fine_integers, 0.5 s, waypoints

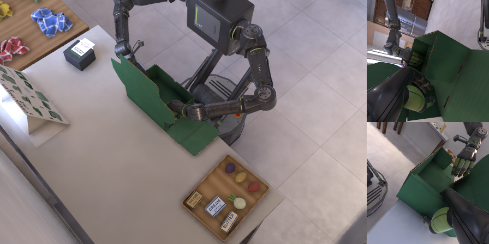R 435 -109 796, 3 2 -100, -5 100 1, 3, tips 15 39 122, 17 57 123, 3 57 124, -12 57 121, -27 56 109. L 483 151 839, 42 -25 -87, 35 93 -10, 13, tips 15 -33 125, 21 -60 126, 3 -60 126, -13 -61 122, -31 -63 109. Base. Camera 1148 892 2506, -36 -35 -87, -72 70 1
43489,-10895,79607,-718,31055,233,262,1538,3932,12234,1674,5687,12342,308,5701,12358,-1201,5655,12085,-2717,5641,10850,48261,15139,83899,4428,26114,-2549,1266,1485,-3278,12458,2051,-6045,12553,345,-6043,12556,-1251,-6124,12211,-3054,-6302,10891,0,0,0

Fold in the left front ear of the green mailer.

43258,-11389,77617,-702,31096,108,0,2098,7704,9946,1995,3607,11378,420,4726,11883,-1150,5204,11906,-2685,5594,10835,47471,18786,84295,4921,28015,-2328,1275,1506,-3285,12480,2053,-6063,12558,343,-6047,12558,-1253,-6137,12168,-3041,-6179,10911,-4,12,3
